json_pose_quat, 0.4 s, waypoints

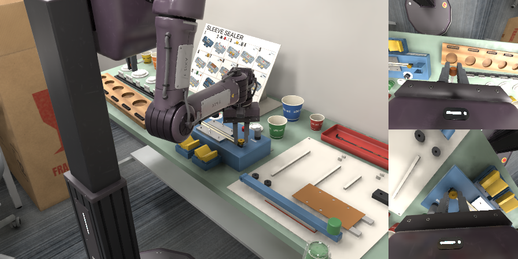R 329 -158 81, 0 -1 -100, -72 70 -1, 21. L 248 295 233, 0 0 -100, 5 100 0, 17. Base. Camera -479 -870 779, 56 65 -52, 73 -68 -6
{"right": {"position": [0.329, -0.158, 0.081], "rotation": [0.001, 0.389, -0.921, 0.004], "gripper": 0.021}, "left": {"position": [0.248, 0.295, 0.233], "rotation": [0.002, -0.027, -1.000, 0.002], "gripper": 0.017}, "base": [0.000, 0.000, 0.000]}

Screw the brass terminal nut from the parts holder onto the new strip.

{"right": {"position": [0.329, -0.159, 0.081], "rotation": [0.003, 0.377, -0.926, 0.004], "gripper": 0.036}, "left": {"position": [0.249, 0.295, 0.233], "gripper": 0.000}}
